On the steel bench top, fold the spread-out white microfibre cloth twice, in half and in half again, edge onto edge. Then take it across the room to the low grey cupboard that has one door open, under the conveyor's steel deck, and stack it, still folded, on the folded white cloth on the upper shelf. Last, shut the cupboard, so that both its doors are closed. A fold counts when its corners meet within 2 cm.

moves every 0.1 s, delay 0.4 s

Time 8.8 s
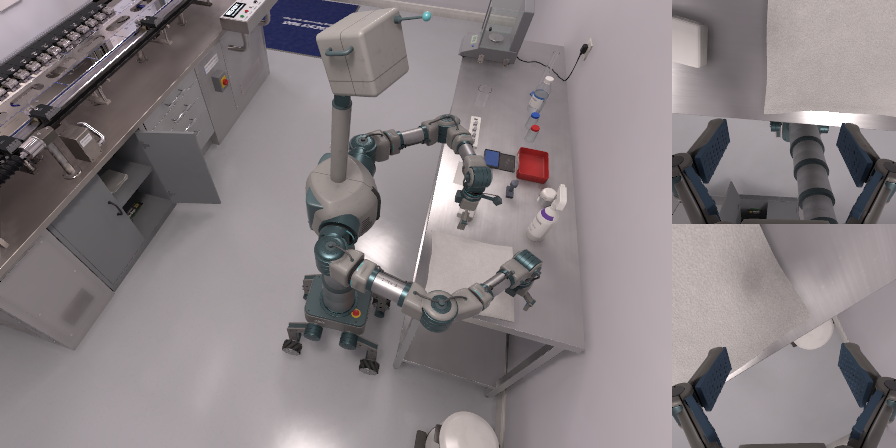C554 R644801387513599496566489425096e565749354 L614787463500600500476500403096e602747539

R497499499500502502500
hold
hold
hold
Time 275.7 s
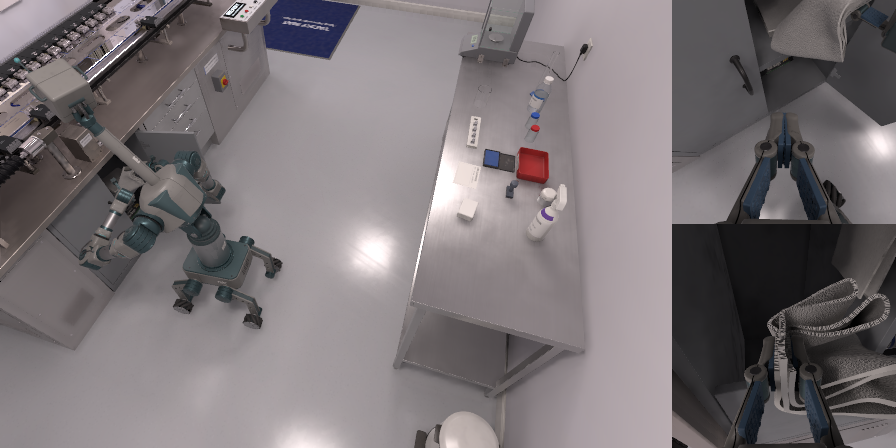C554 R198900632402517507517598499010e326919605 L218896576455569556578500563000e220881473

R460501512500502500500
R460501511500502500500
R460501510500502500500
R460501509500502500500
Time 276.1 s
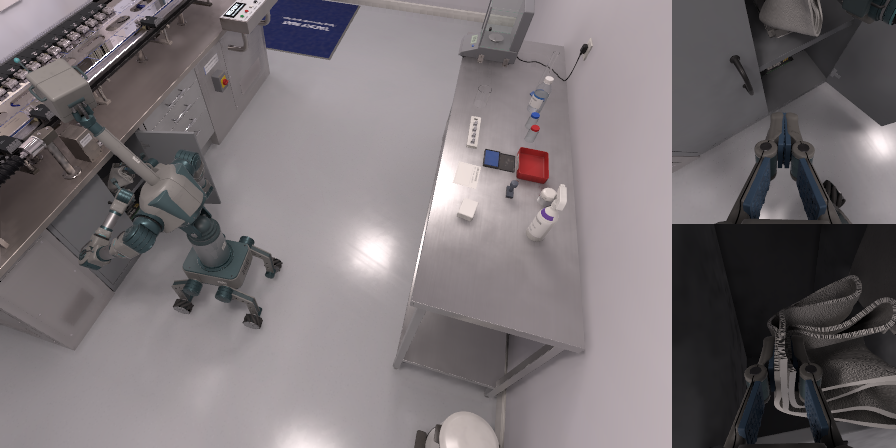C554 R180901641402515511515599498010e308917608 L218896576455570556578500563000e220881473

R460501509500502500500
R464503509500502499500
R479510508499502498500
R496517505499501497500
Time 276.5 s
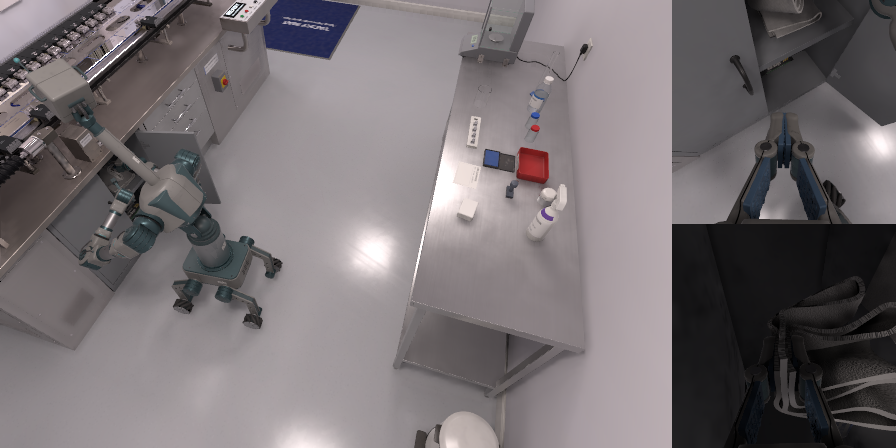C554 R164903646402515513515599498010e291913611 L218896576455569556578500563000e220881473

R507520506499500496500
R513519508499500495500
R516518509499500495500
R516516510499500495500
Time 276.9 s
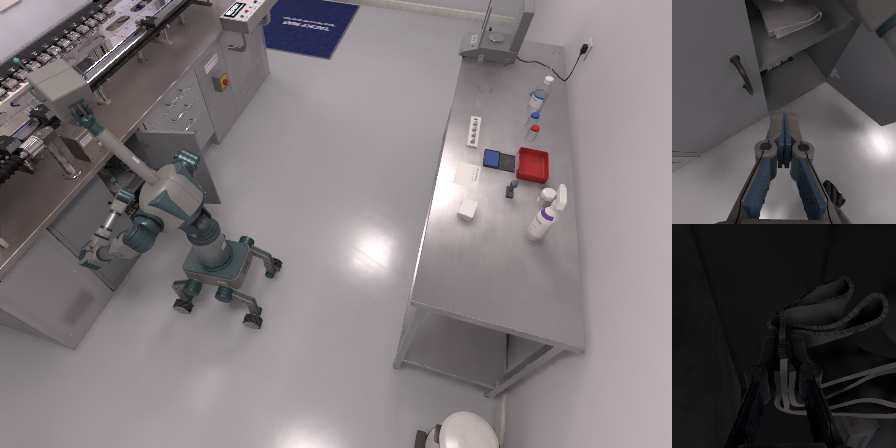C554 R149907650403517516517599497010e277905613 L218896576455569556578500563000e220881473

R510509506
R504502502500500498500
hold
hold
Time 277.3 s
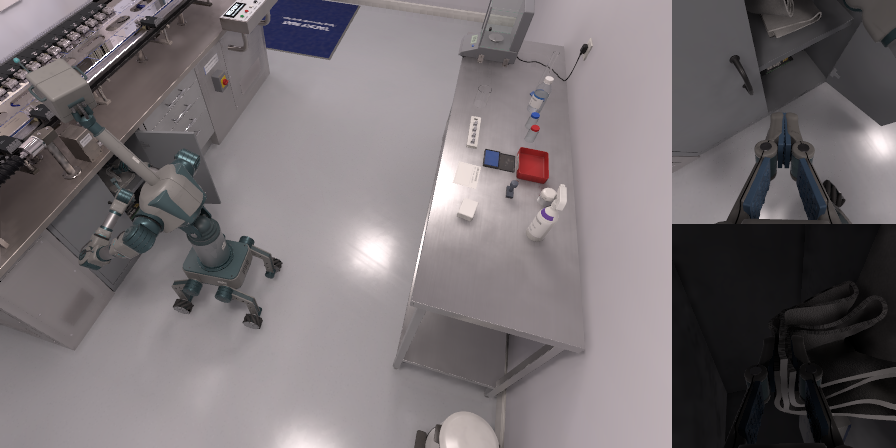C554 R154917654404523516523597496010e281906616 L218896576455570556578500563000e220881473

hold
hold
R501497499
R501496499
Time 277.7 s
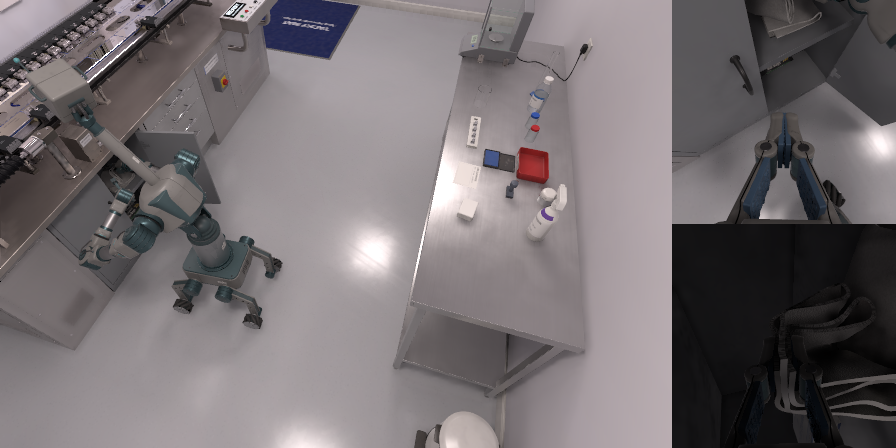C554 R156919656405526515525597496010e283907618 L218896576455569556578500563000e220881473

hold
hold
hold
R498484497501503504500
R496472494502506507500
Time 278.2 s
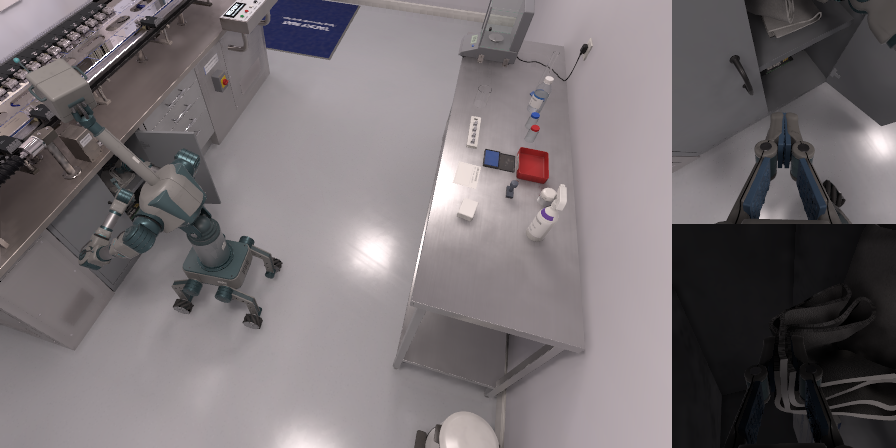C554 R156918656405526515525597496010e283907617 L218896576455570556578500563000e220881473

R496472490502509507500
R497478488502511507500
R499486487502514505500
R500492487501517503500
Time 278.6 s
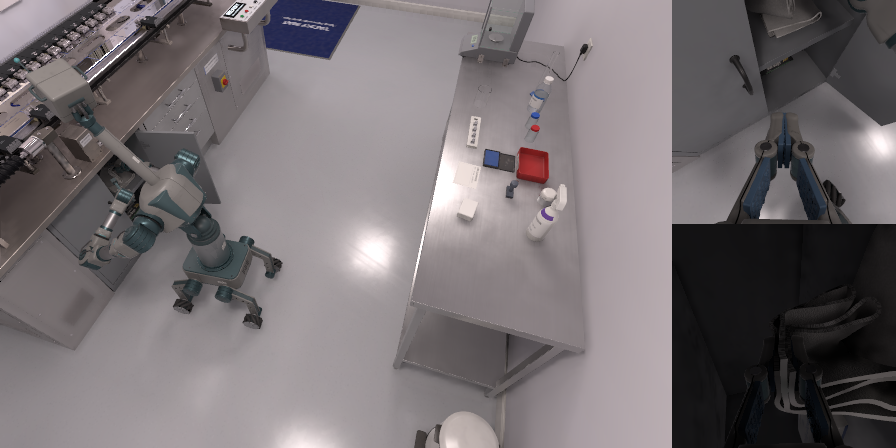C554 R155914655404522518521598496010e283907616 L218896576455570556578500563000e220881473

R501496487501517503500
R501499486501516502500
R502505487501513501500
R502513488500509500500
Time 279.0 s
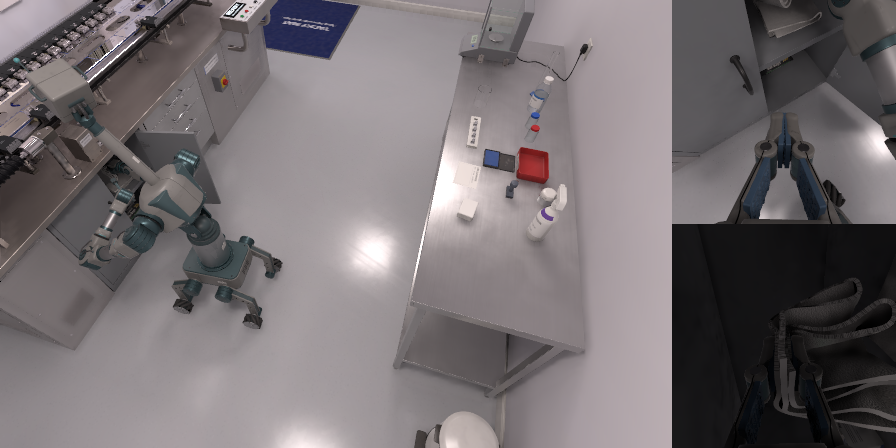C554 R154907651407513535513599496010e277910597 L218896576455570556578500563000e220881473

R502518492499505499500
R502518495499503499500
R502511497499501499500
hold
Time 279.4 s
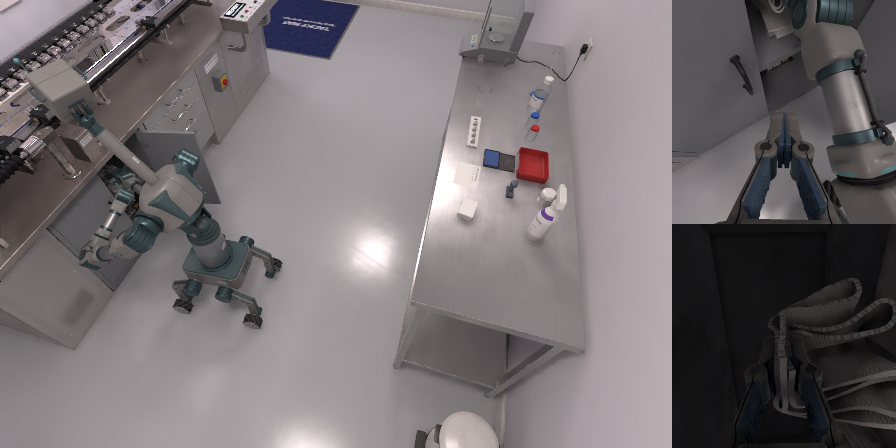C554 R155909646416511554510599495010e268905572 L218896576455569556578500563000e220881473

hold
R501498500
hold
hold
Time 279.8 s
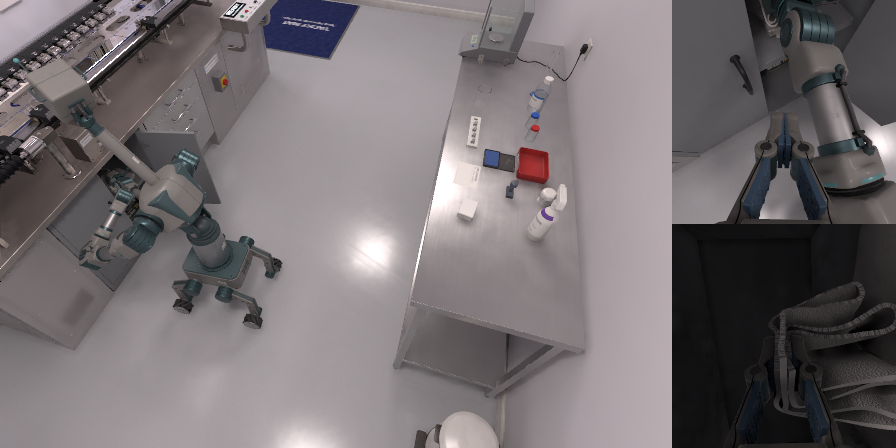C554 R155916644419513557511599493010e266902567 L218896576455570556578500563000e220881474

R501498500
R502499501
R502498501500500501500
R501498500
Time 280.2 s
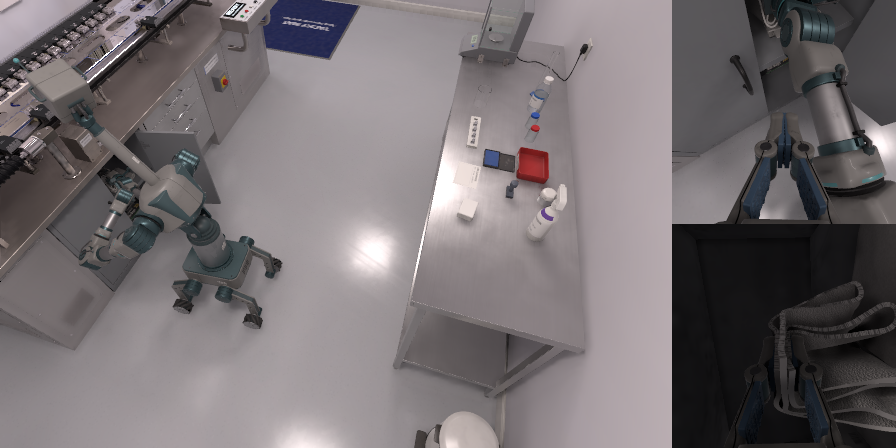C554 R155916644419513557511599493010e266902567 L218896576455569556578500563000e220881473

hold
hold
hold
hold
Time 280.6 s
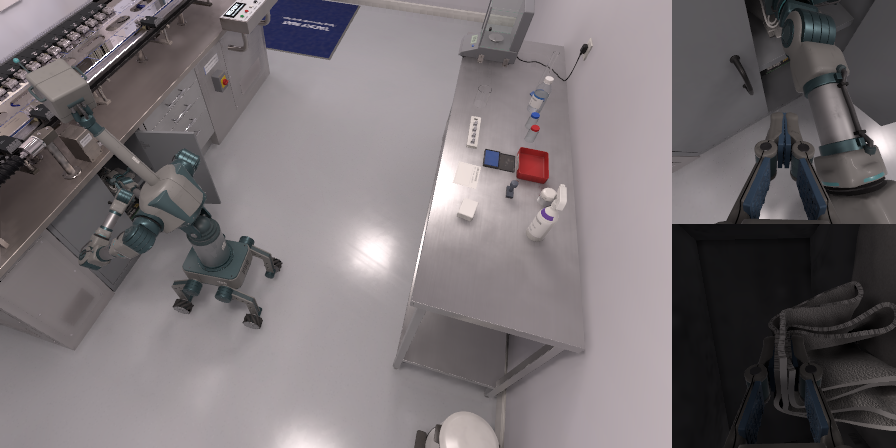C554 R155916645419513557511599493010e266903568 L218896576455569556578500563000e220881473

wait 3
R501498500
R505503500499501500500
R509509501498500499500
R511510508497496497500
R510508516497492496500
R509509519497490496500
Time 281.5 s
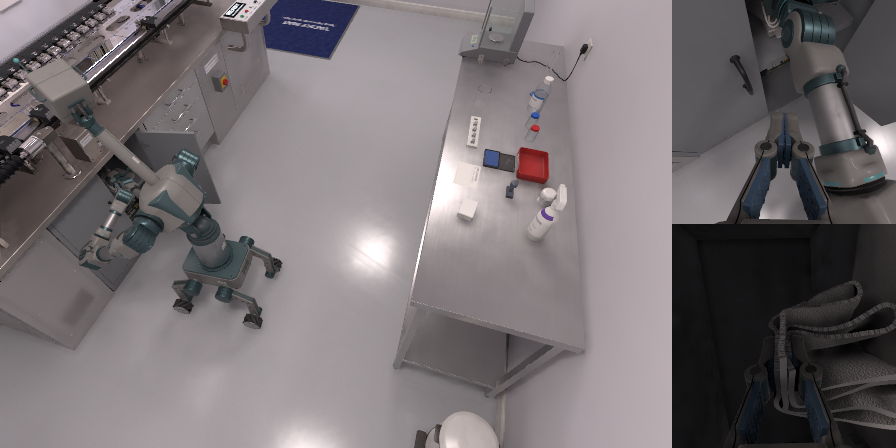C554 R155916645419513557511599493010e266903568 L218896576455569556578500563000e220881473

R509509520497490496500
R509509520497490495500
R509510519498489495500
R509510519498489495500
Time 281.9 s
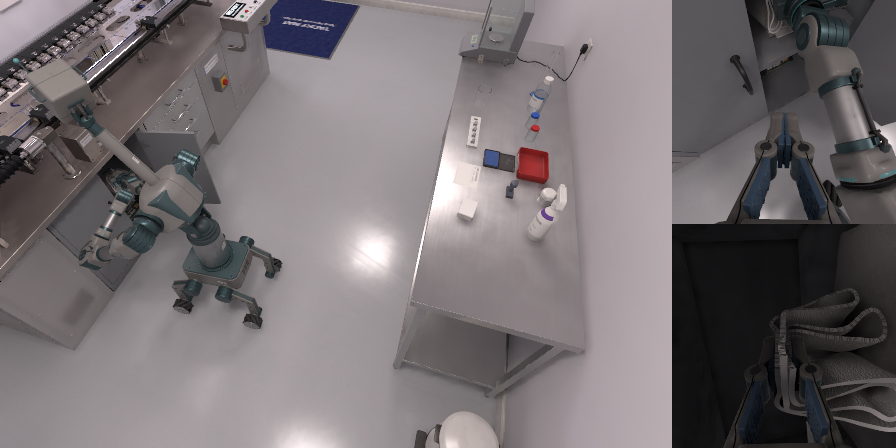C554 R159921648416518552515598490010e272908575 L218896575455569556578500563000e220881473

R509511518498490495500e517495553
R508510516498492495500e512491546
R507509514498494495500
R507508514498494495500
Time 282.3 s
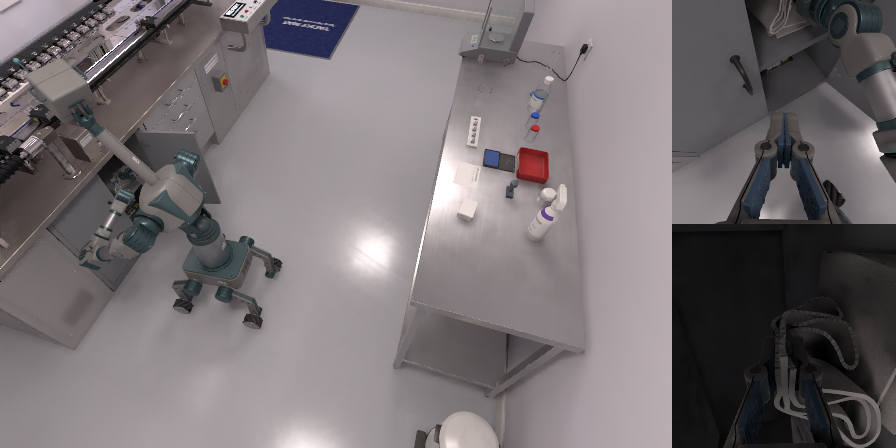C554 R162925656411525538523597490010e281913596 L218896576455569556578500563000e220881473

R507508512499495495500
R505504508499497497500
hold
R500497499500499499500 L500498499
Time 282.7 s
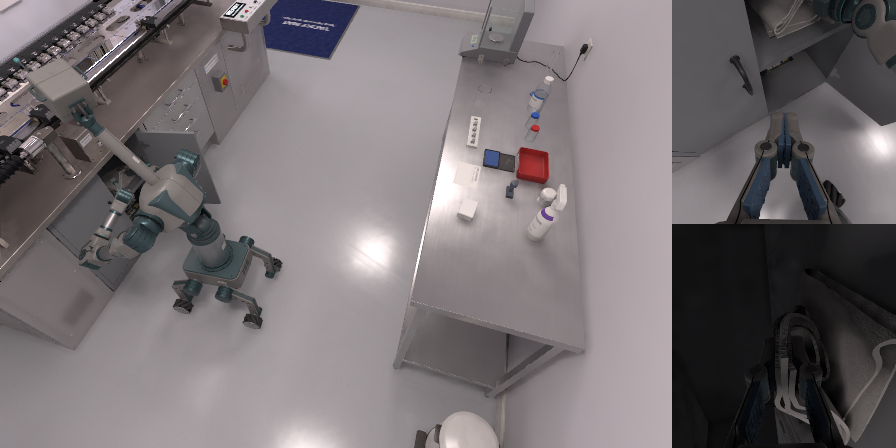C554 R165931664409532526531595491010e288910614 L218896576455569556578500563000e220881473

hold
hold
hold
hold
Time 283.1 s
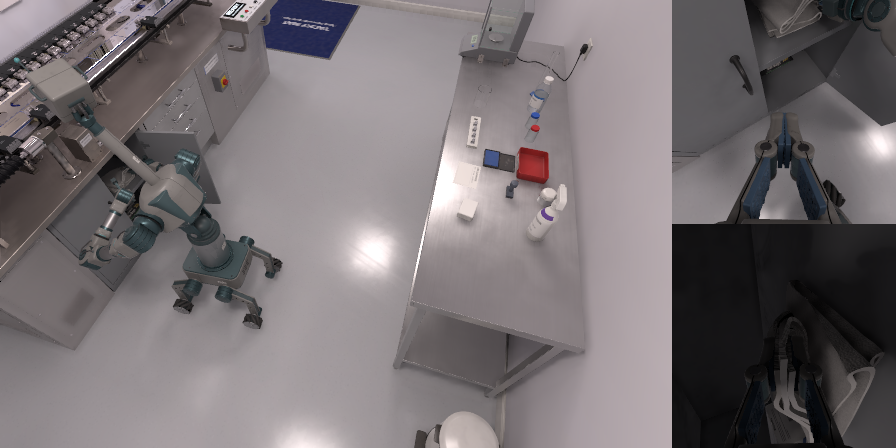C554 R167934667409536521535593491010e289907622 L218896576455570556578500563000e220881473

R501497499
R501497498
hold
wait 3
R500497499501500499500
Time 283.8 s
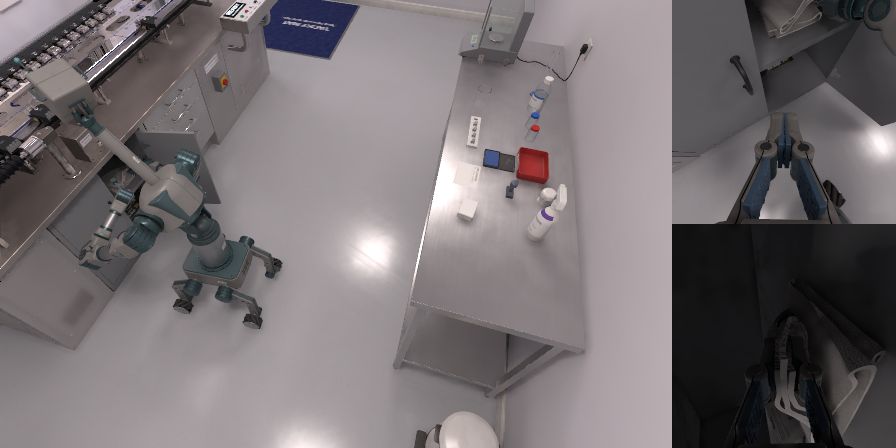C554 R167934667409537521536593491010e289907622 L218896576455570556578500563000e220881473

R501497500
R504500501500500498500
R508505503499498497500
R509506504500497497500
R509506504500497497500
R507503502
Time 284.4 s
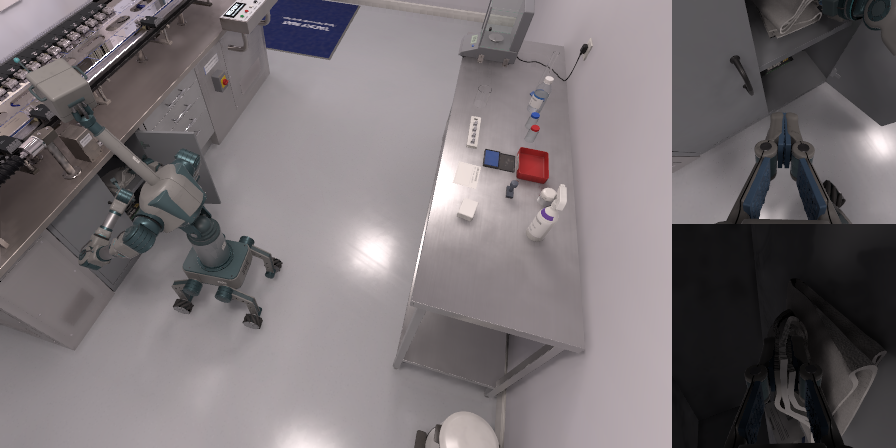C554 R167934667410537521537593492010e289907621 L218896576455569556578500563000e220881473

hold
hold
hold
hold
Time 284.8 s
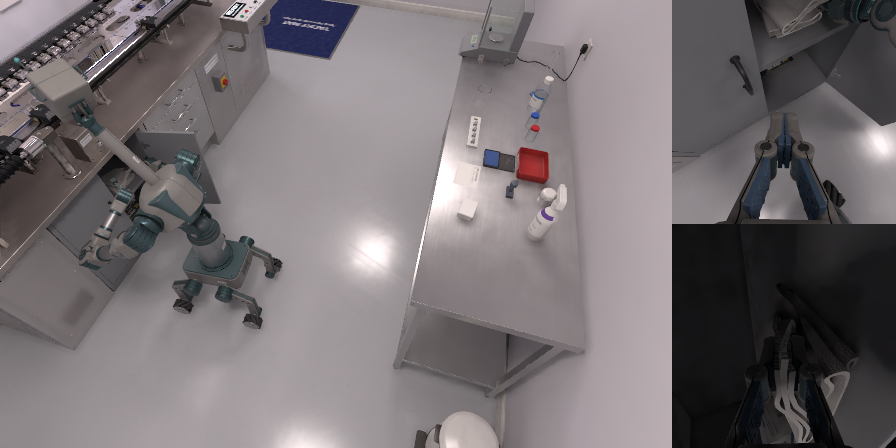C554 R170937669411541518540591493010e292906625 L218896576455570556578500563000e220881473

R501496499500500500510
R501495499500500500518
R501494500
R502494499500500500503
R509494498
R517494496
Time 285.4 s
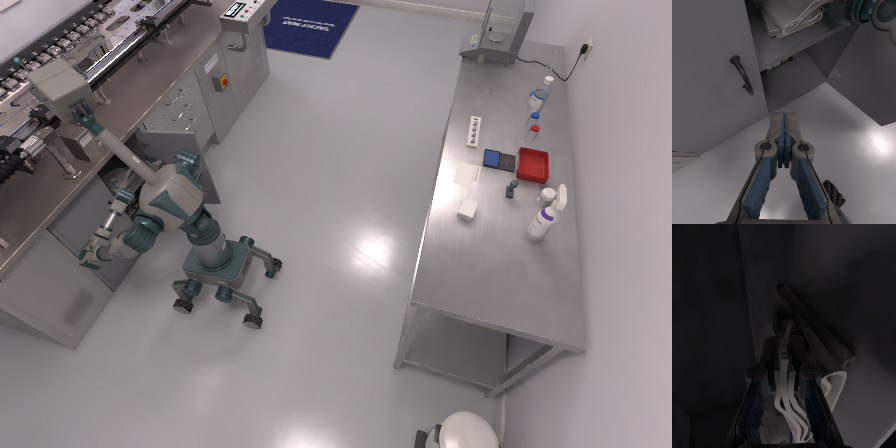C554 R170937669410541517540591492015e292906625 L218896576455570556578500563000e220881473

R520493496500500501500
R521494496500500502503
R521495496
R520495496501500501505
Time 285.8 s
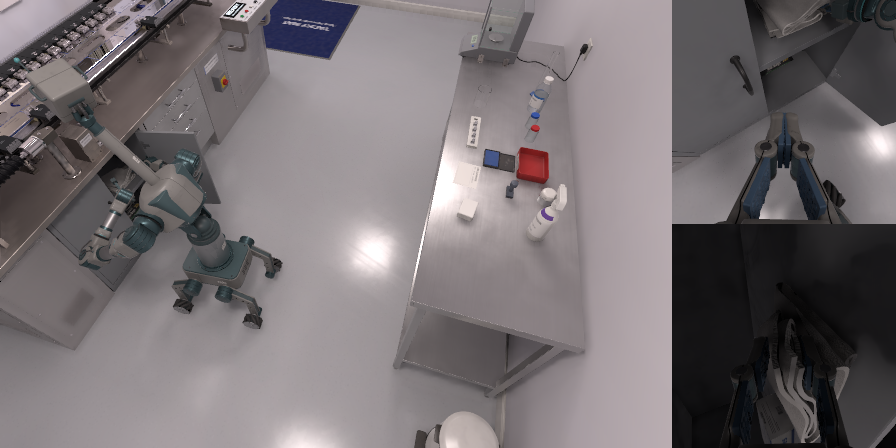C554 R171936669410541517540591492029e294907625 L218896576455570556578500563000e220881473

R522496494501500503500
R524498492501500506507
R525499490502500509500
R524499489502500510500
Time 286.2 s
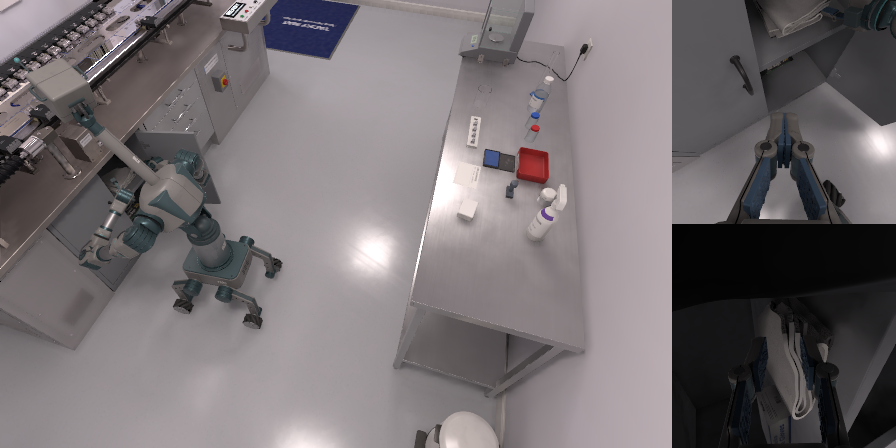C554 R181934667410540518539592492032e304910624 L218896576455570556578500563000e220881473

R515499493
R505498497
hold
hold
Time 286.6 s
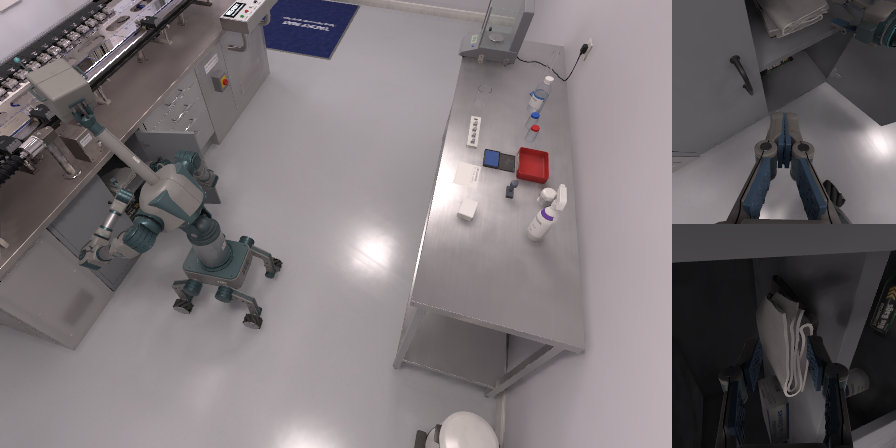C554 R192934664407532518532595494043e317912622 L218896576455570556578500563000e220881473

R485487492499499497479
R469478486498499492470
R461481487498500490500
R458489491499500490479e447495496
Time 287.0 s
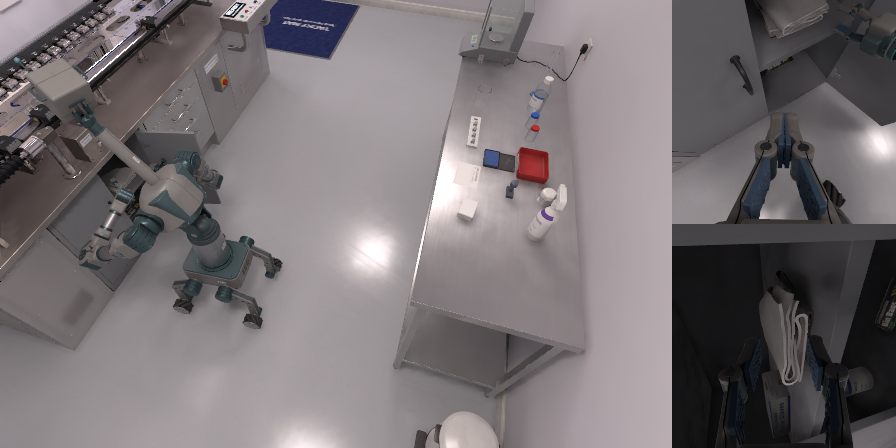C554 R195934662406528519527596495043e322912622 L218896576455570556578500563000e220881473

R456495493499500490500
R456498493498500490493
R459500494498500491500
R465503494499500492500
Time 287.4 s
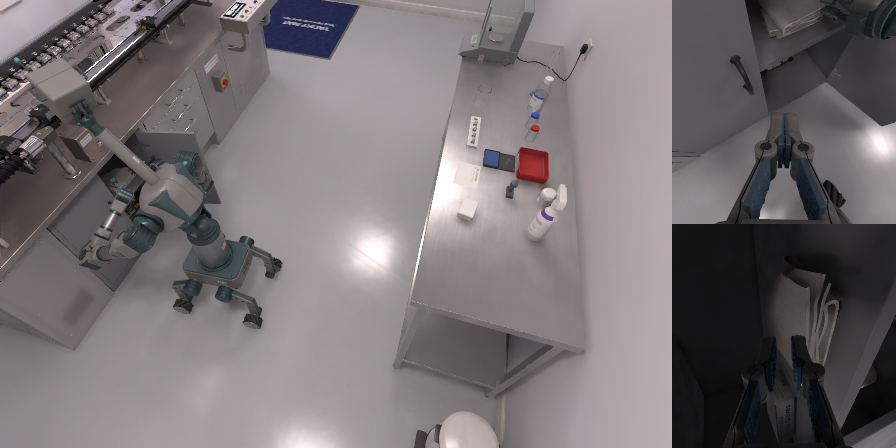C554 R182928658409538517537592493010e308914617 L218896576455569556578500563000e220881473

R478509496500500495500
R490513497
R496516499
R496514499
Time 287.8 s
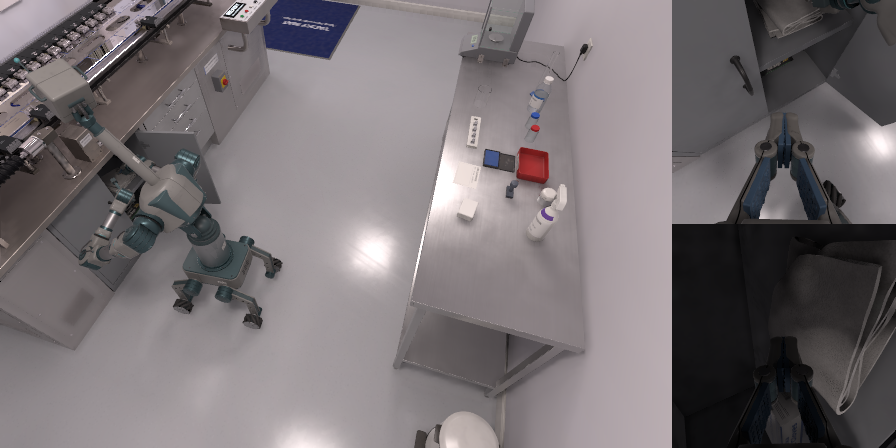C554 R163929656415551516550586491000e286908616 L218896576455569556578500563000e220881473

R498508499
hold
hold
hold
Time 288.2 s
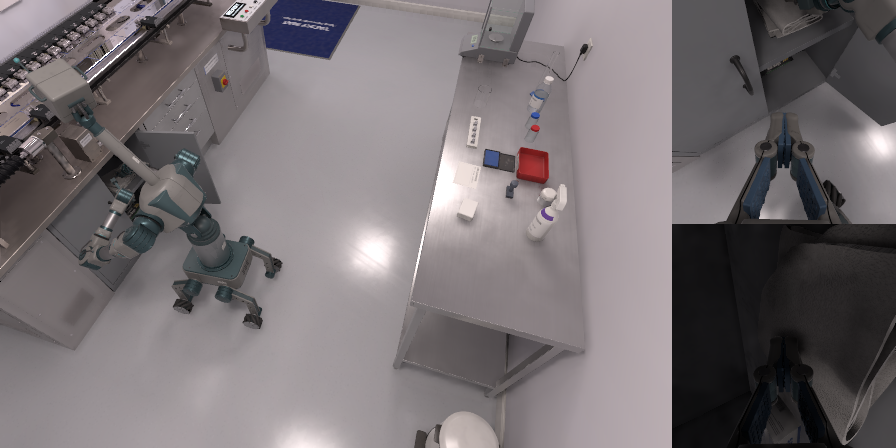C554 R158934655417553515553585490000e278905615 L218896576455570556578500563000e220881473

hold
hold
hold
R501499499
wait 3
R498498498
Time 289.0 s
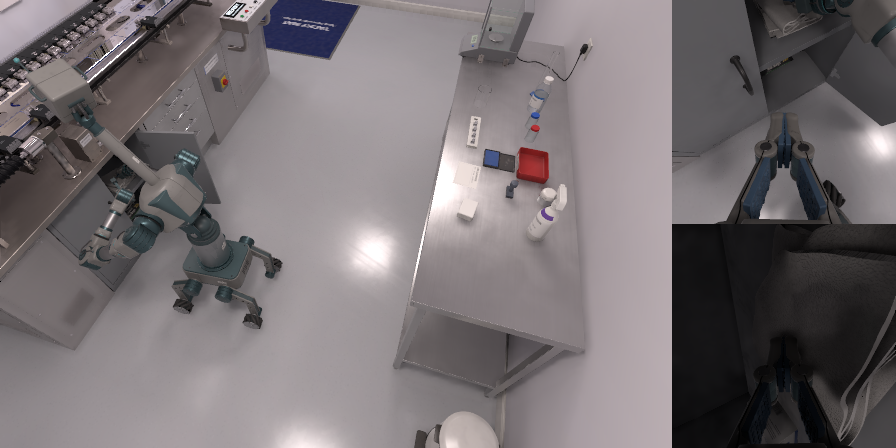C554 R157937655417553516552585490000e277904615 L218896576455569556578500563000e220881473

R496498497499499499500
R495498496
R496498497500499500500
R498498498
R499498499
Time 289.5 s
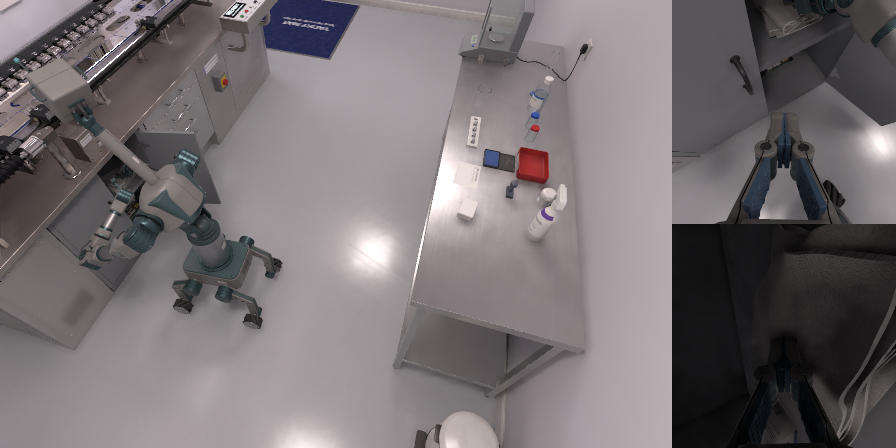C554 R157937655417553516552585490000e276904615 L218896576455569556578500563000e220881473

hold
hold
R497498497500499500500
R493498496500498500500
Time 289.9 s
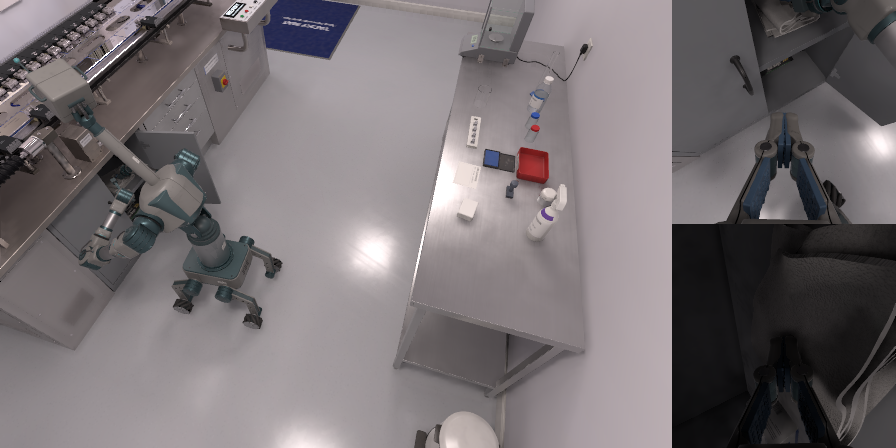C554 R155937654417554514553584491000e275903615 L218896576455569556578500563000e220881473

R492498495500497500500
R492498495500497500500
R492498495500497500500
R492497495
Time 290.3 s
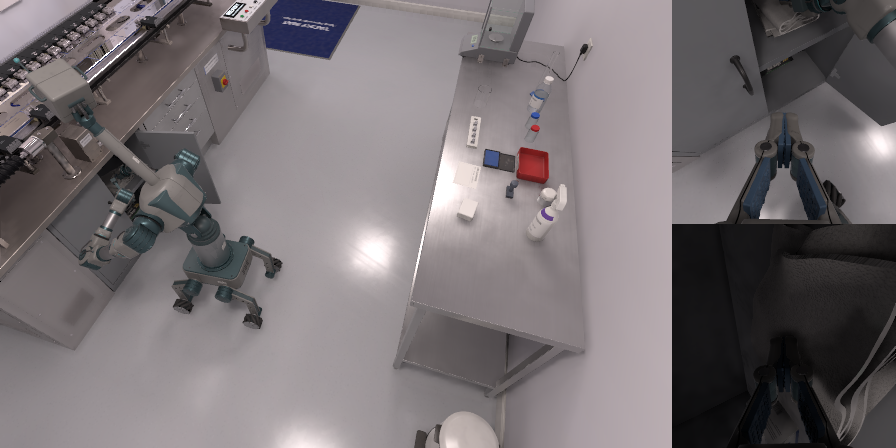C554 R154937654417554514553584491000e274902615 L218896576455569556578500563000e220881473

R496495497500498500500
R500492499
R503488500
R505483501500501501500
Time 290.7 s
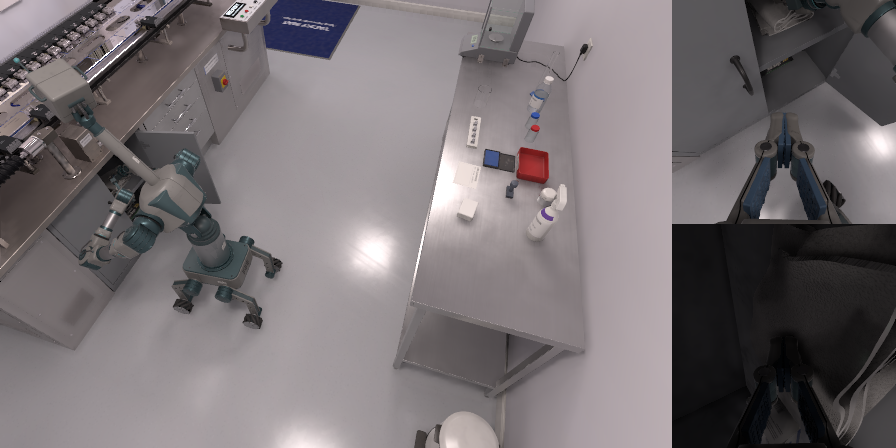C554 R150937652416554510554584493000e270899616 L218896576455569556578500563000e220881473

R509478503501502502500
R516476505501502504500
R529484507501502508500
R541495509502503511500e545523504
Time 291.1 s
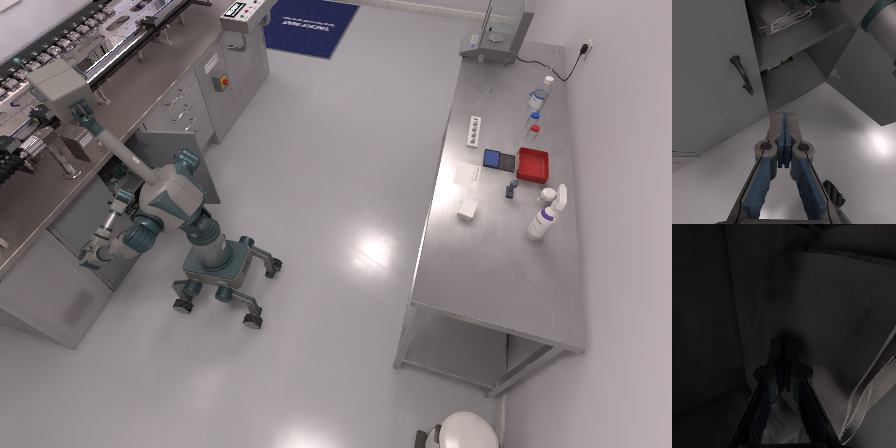C554 R149935652416554508554584494000e269899617 L218896576455570556578500563000e220881473

R546501510502503512500e552522504
R546501510502502513500
R544503510503502513500
R539506511505501512500
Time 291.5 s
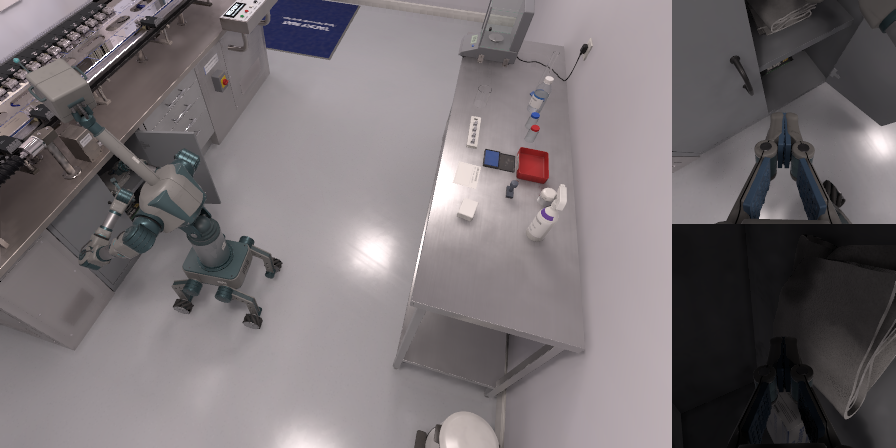C554 R157927654413548512548588494000e279905617 L218896576455569556578500563000e219881473

R528514510509499511500
R517520509514498509500
R514525512516498508500e505464556
R515526513515498507500e493466545
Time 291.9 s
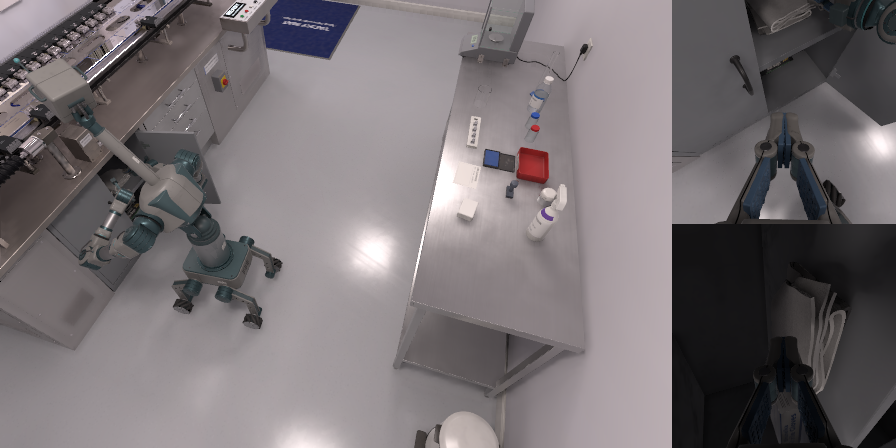C554 R177929658407532517531595495000e302913618 L218896576455570556578500563000e219881473

R512515510510498505500
R504503502504499502500
hold
hold
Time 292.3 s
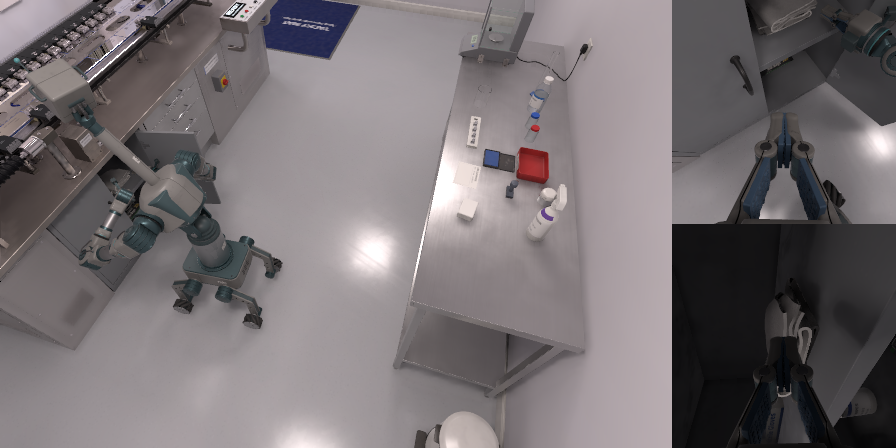C554 R185938662403515519518597513000e313905635 L218896576455569556578500563000e220881473

R501497499
hold
R500496499503499499500
R498493499509498497500
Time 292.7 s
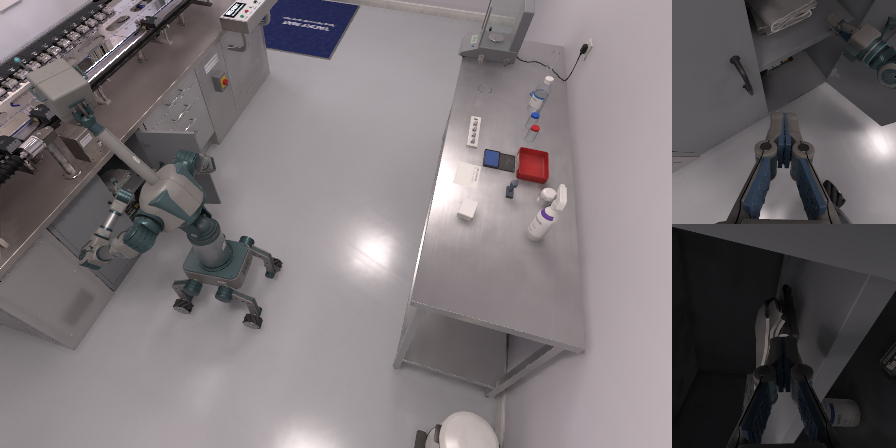C554 R188942665402509519513597523000e311900640 L218896576455569556578500563000e220881473

R497490500514498496500
R497490500516498496500
R497490500516498496500
R497489499516498495500
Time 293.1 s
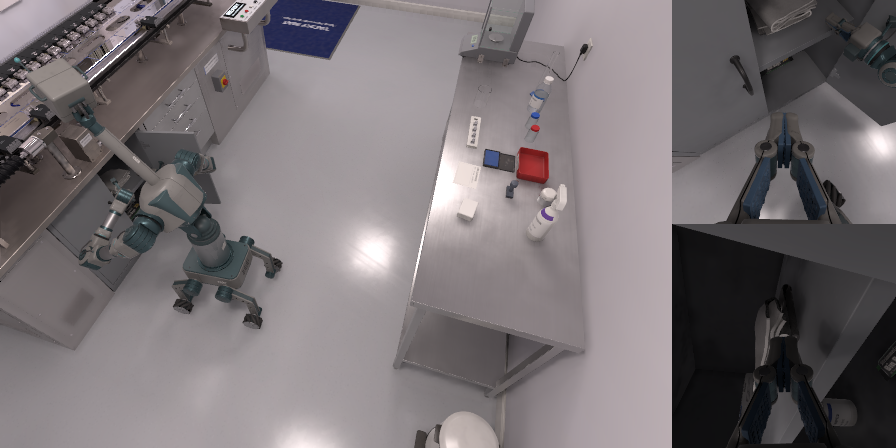C554 R188942665402509518514596524000e312900640 L218896576455570556578500563000e220881473

R497489499516498495500
R497490500516498496500
R496490500516498496500
R495491500516497496500
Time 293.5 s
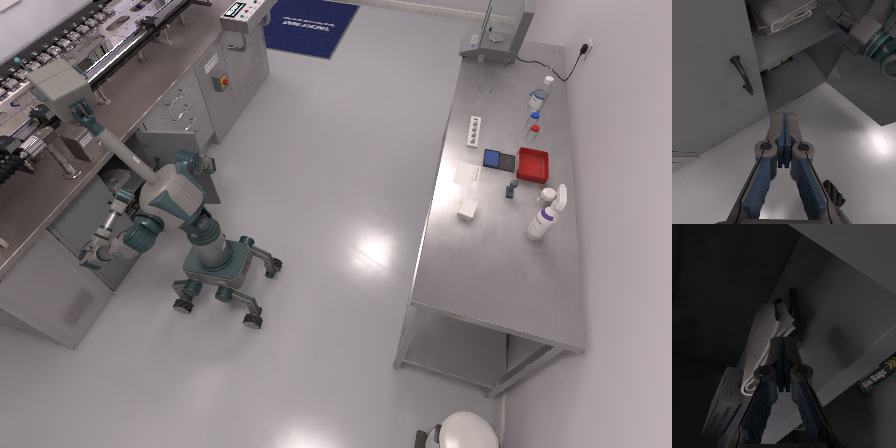C554 R186938665402512518519585549000e312901639 L218896576455570556578500563000e220881473

R495492500516497496500
R494494501516497496500
R493495501516497496500
R493495501516497496500
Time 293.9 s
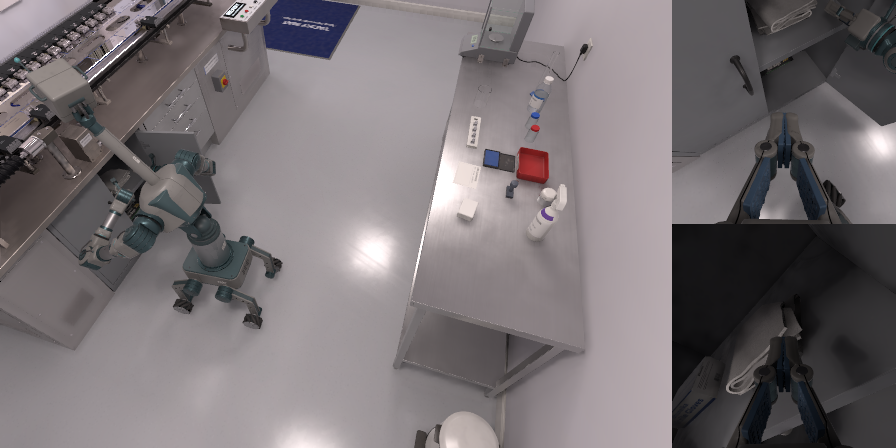C554 R184935666403515518523569568000e312903637 L218896576455570556578500563000e220881473

R493496501516497496500
R493496502516497496500
R492496501516497496500
R492496501516497496500
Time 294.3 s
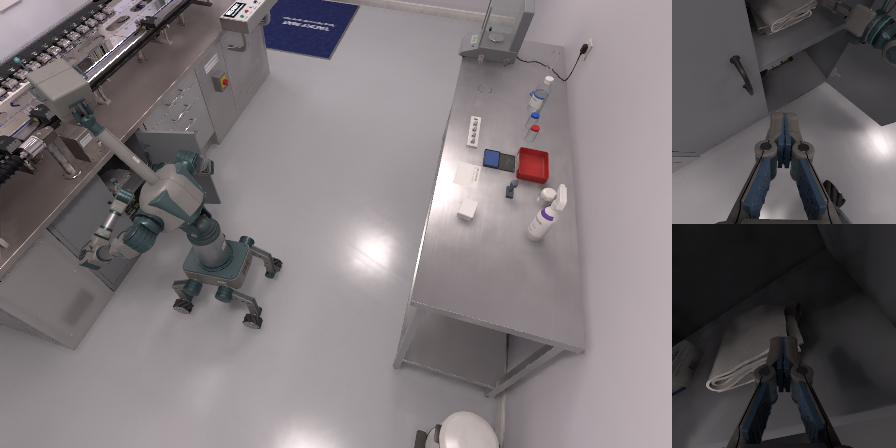C554 R181933667403516518524551583000e310902638 L218896576455569556578500563000e220881473

R493496501516497496500
R493496502516497496500
R494496501514497497500
R497496500
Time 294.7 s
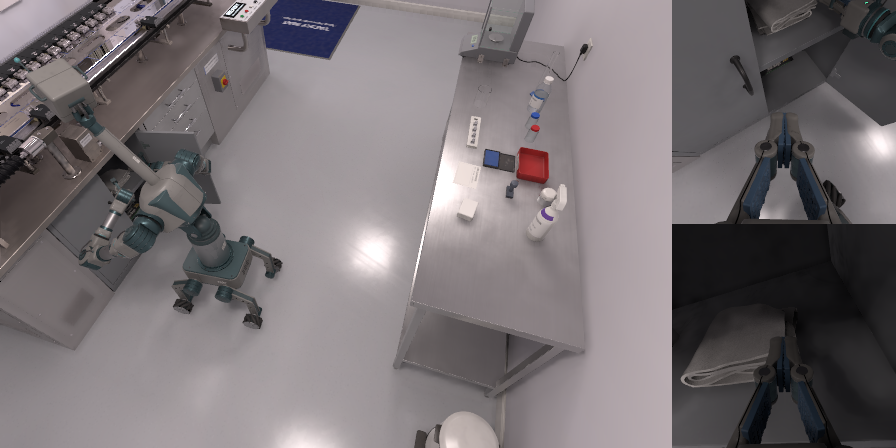C554 R178933668403518518522528594000e306901638 L218896576455569556578500563000e220881473

R500498499502500499500
hold
hold
hold
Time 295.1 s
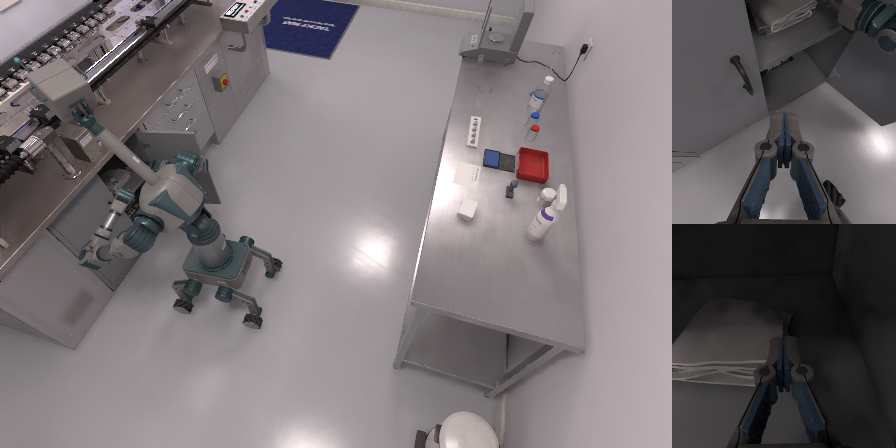C554 R174932669403519518519504598000e302900639 L218896576455569556578500563000e220881473

hold
R501497498
hold
R500497499
hold
R501497499
L501498499500500500510
R506494495494501500500 L500497490500501500508e501503491
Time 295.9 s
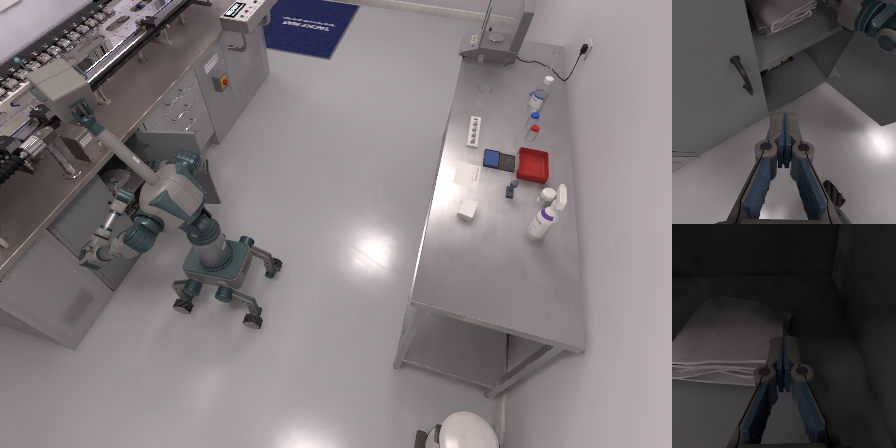C554 R174932668404520518519502598000e302900639 L218896576455570556578500563000e220881473

R512491490487501499500 L499496479500502500513
R515489488483502499500 L499496473500503500500
R515488488482502499500 L499495473500503500511
R515490487482502499500 L499496474500503500500
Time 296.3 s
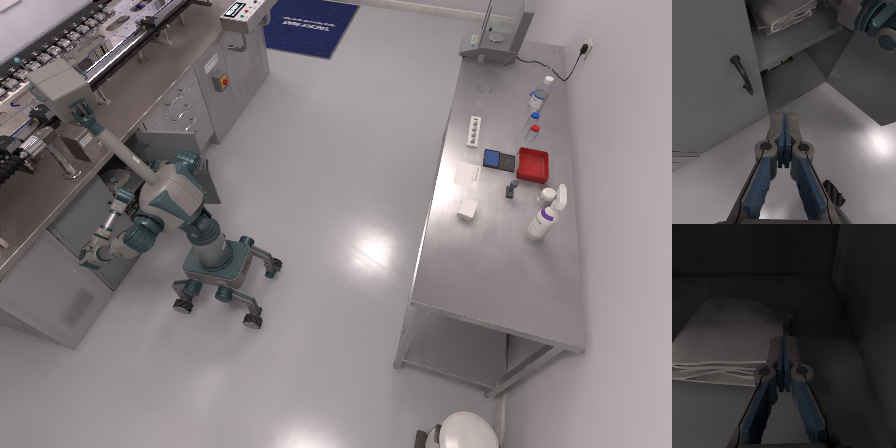C554 R174932668404519518519502598000e302900639 L218896576455570556578500563000e220881473

R514489487483502499500 L499496474500503500508
R514489487483501499500 L499496473500502500500
R515489487483501499510 L499496474500503500506
R515490487483502498506 L499496476500503500500
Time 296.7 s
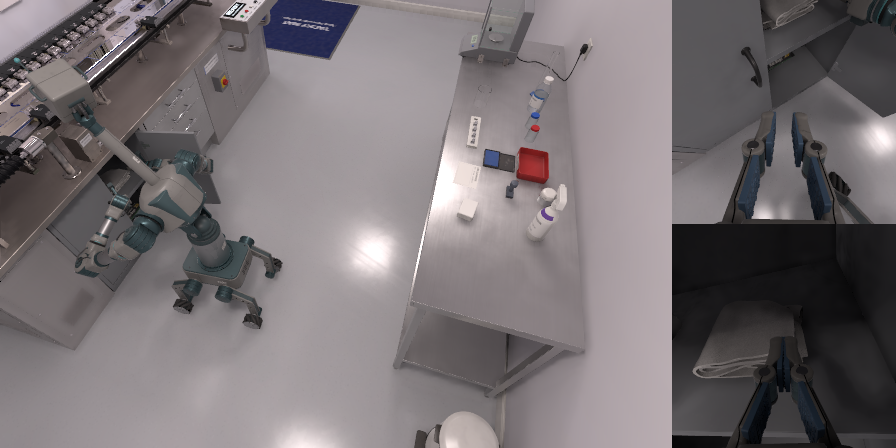C554 R180928664404525515521525595000e310901640 L217894565457570558580500560019e219880462

R514490487483503497509 L499496478500502500504
R514490487483503496500 L499497481500502500500
R514491486484504496509 L499497483500502500505
R514492485484504495500 L500497484500502500500
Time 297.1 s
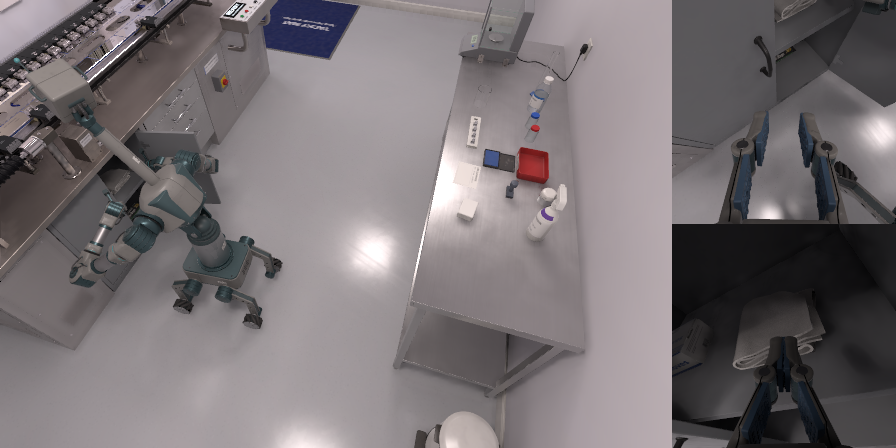C554 R186924659405530510524548584000e317901640 L217893554460569560583500556032e221877448

R514492485484503495505 L499497484500502500504
R514492485484503495500 L499497484500502500500
R513492485483504495504 L499497484500502500505
R513492486483504495500 L500497484500502500500
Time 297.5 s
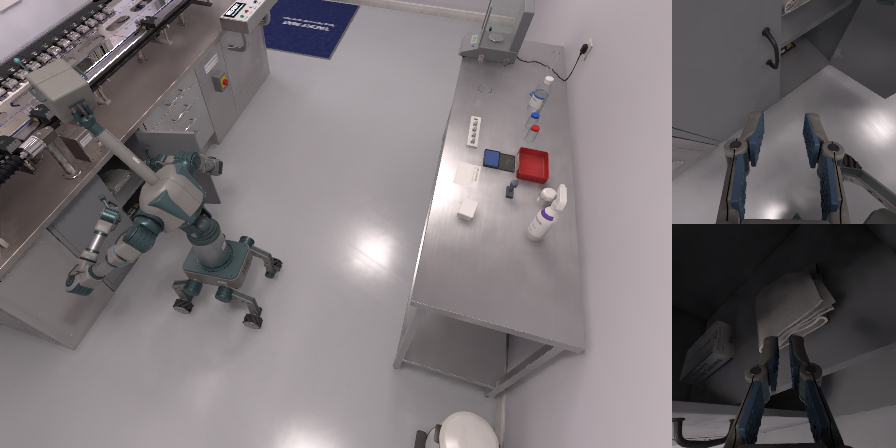C554 R193921653407538506531567568011e323903637 L216892545462569561585500553040e223874437

R514491486484503495505 L500497484500502500505
R514491485484503495500 L499497484500502500500
R514491485484504495505 L499497484500502500504
R513492485484504495500 L500497484500502500500
